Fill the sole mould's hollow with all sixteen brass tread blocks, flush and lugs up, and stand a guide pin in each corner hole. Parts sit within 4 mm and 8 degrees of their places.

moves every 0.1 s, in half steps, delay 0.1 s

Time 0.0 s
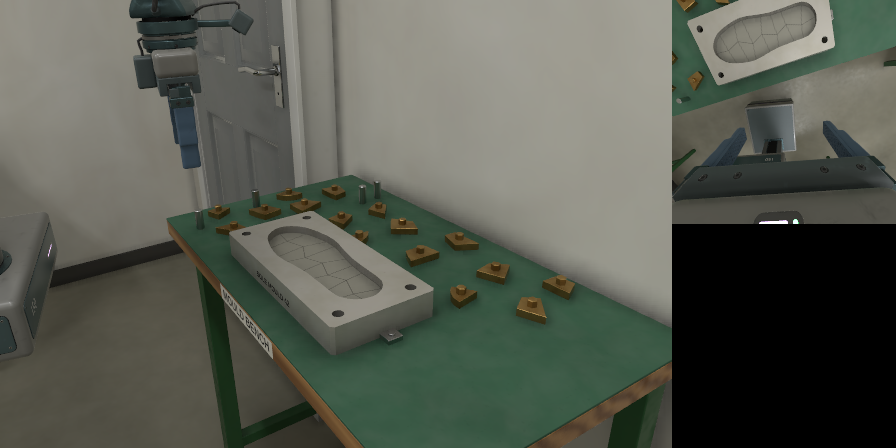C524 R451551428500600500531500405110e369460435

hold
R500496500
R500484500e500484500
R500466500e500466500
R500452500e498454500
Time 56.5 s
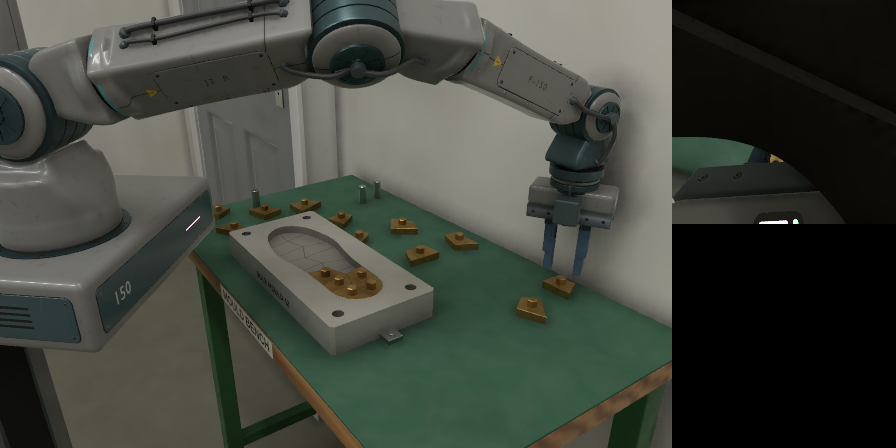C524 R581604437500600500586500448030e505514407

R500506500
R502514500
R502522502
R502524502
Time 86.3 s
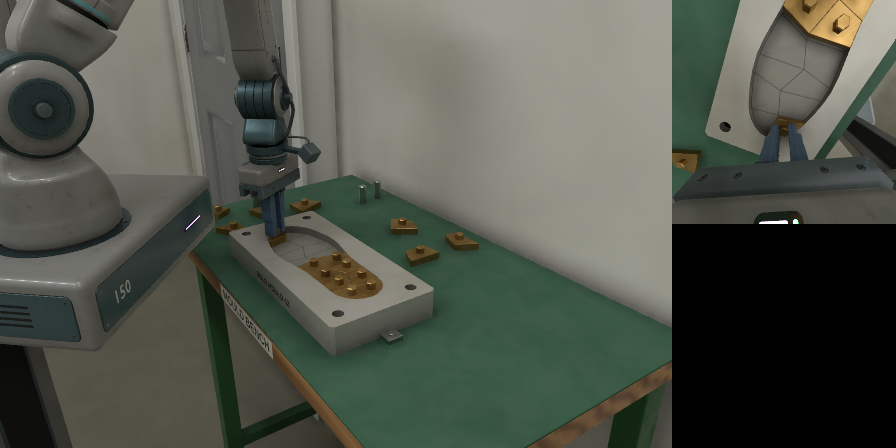C524 R471602476501600500451500413012e460458456

hold
R500500500500500500510
R500500500500500500509
hold
hold
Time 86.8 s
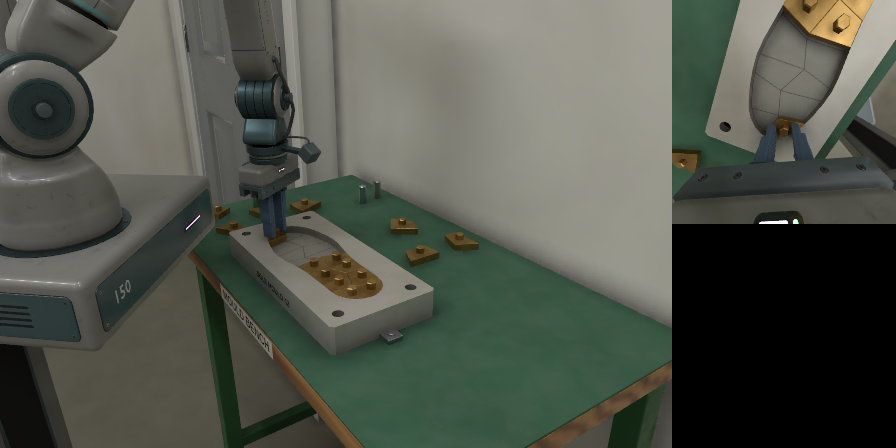C524 R471602476501600500451500413021e460458456

R500494500
R498482500
R496470502500498500500
R494464505500494500500
R484470521500480500509
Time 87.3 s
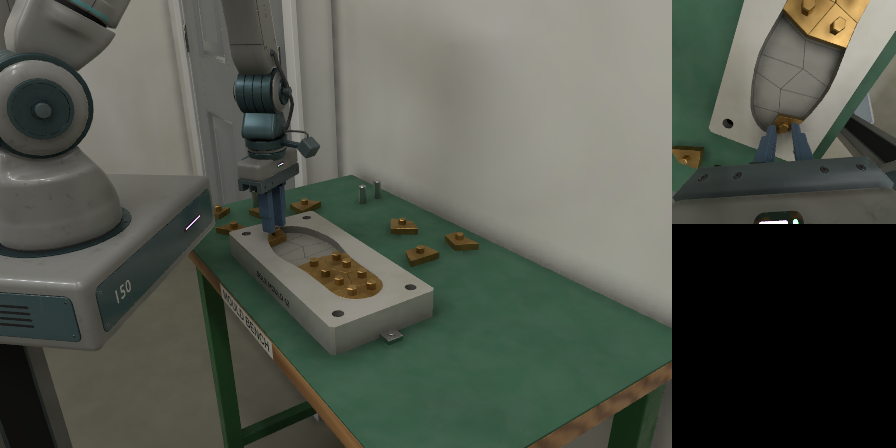C524 R471599476501600500451500413021e458456453

R468482545500460500500
R452494570500440500500
R440500585500426500500
R434500593500420500500
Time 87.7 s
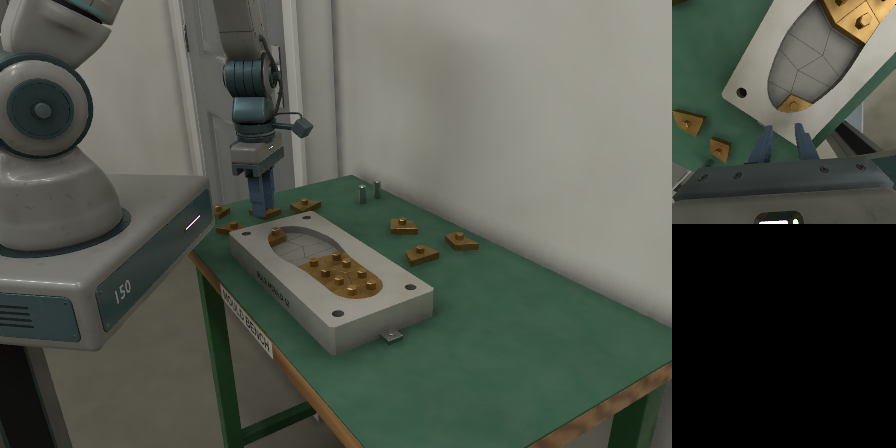C524 R465595485501600500475500403030e455454454

R432500594500418500500
R432500594500418500500e505528541
R434500595500418500500e510534541
R438500591500422502500e510536543
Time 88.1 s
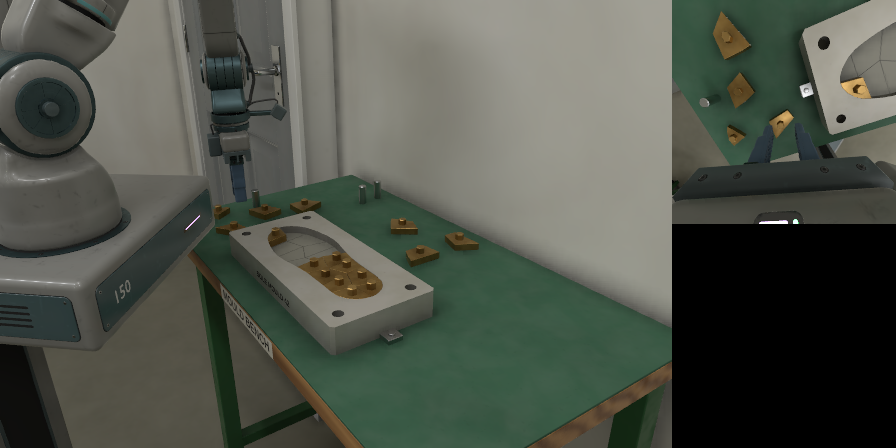C524 R451595504501600500533500406030e453458463

R441502583500428502500e506536545
R450508568500440500500e504536543
R466522547502458500500
R479534528502474500500
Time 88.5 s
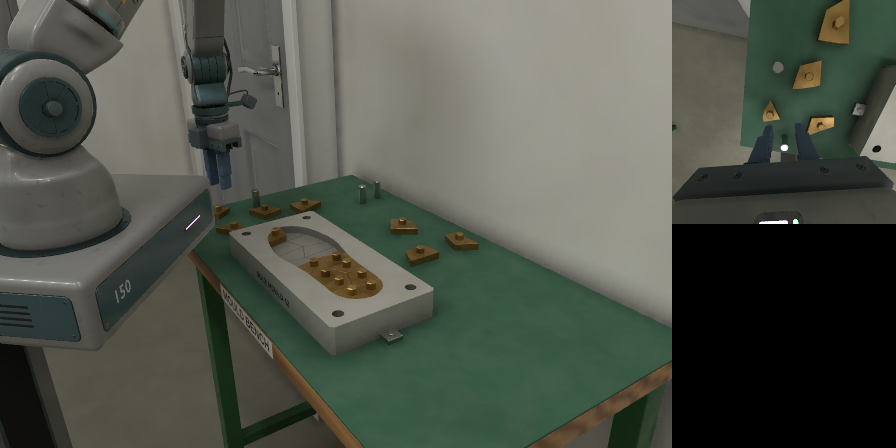C524 R439596521500600499575499434030e455466472

R491540513
R498534504500496500500
R500522500
R500510500
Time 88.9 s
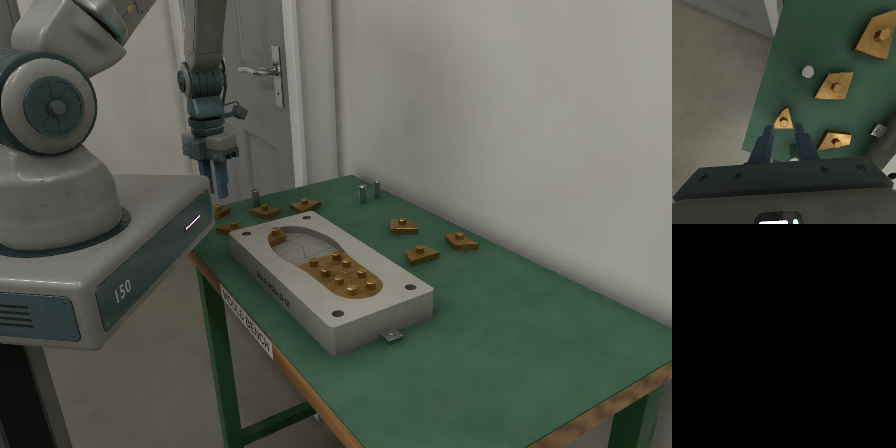C524 R437603525500600500583500444030e455472479

R500504500
hold
hold
R500506498
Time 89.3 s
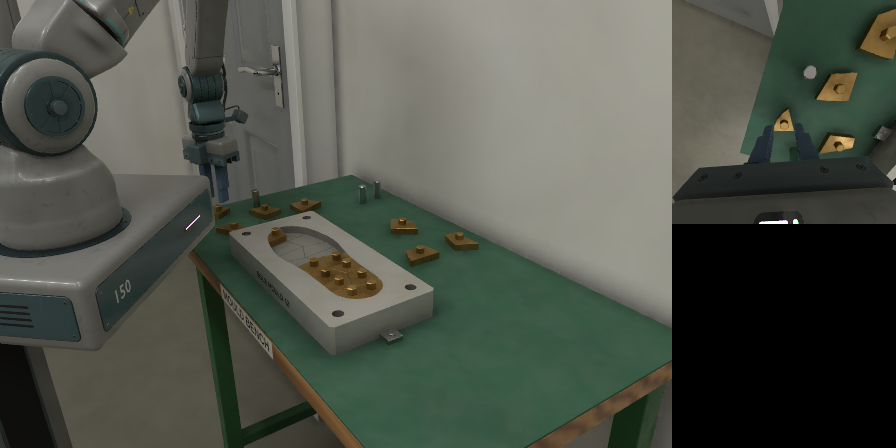C524 R437604525500600500583500444030e455473479

R500514498
R500522500
R500524500
R500520500
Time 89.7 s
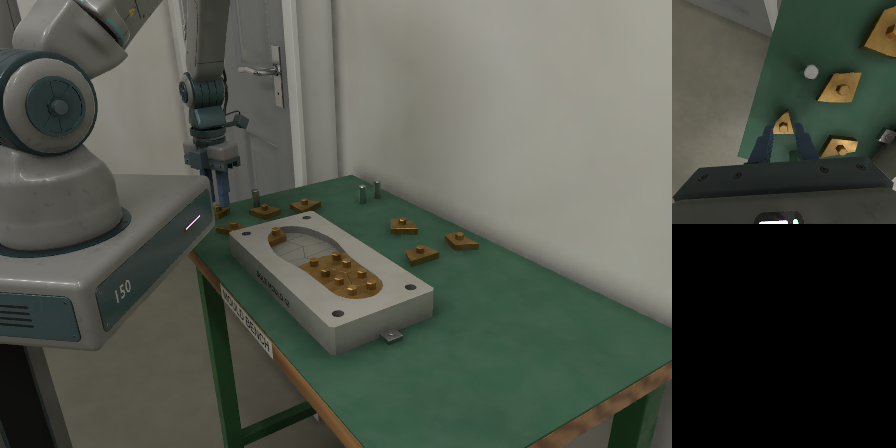C524 R437608525500600500583500444030e455475481

R500512498
R500504500
hold
hold
R500500500500500500470
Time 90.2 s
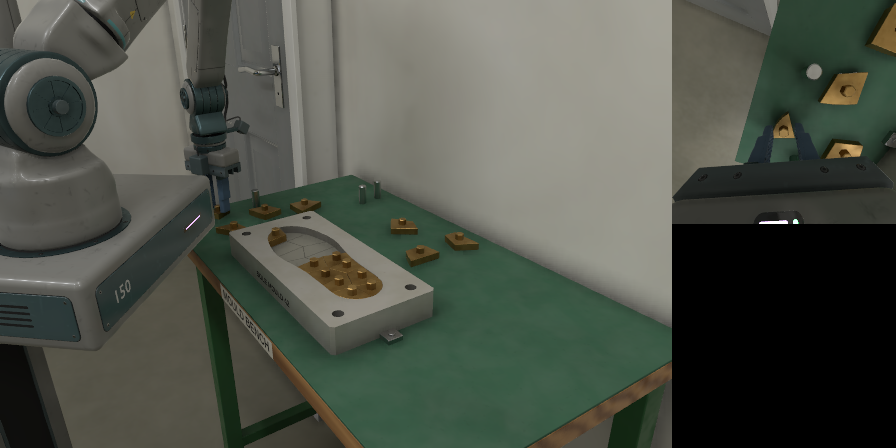C524 R437610525500600500583500444030e454476483

hold
hold
hold
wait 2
R500486498
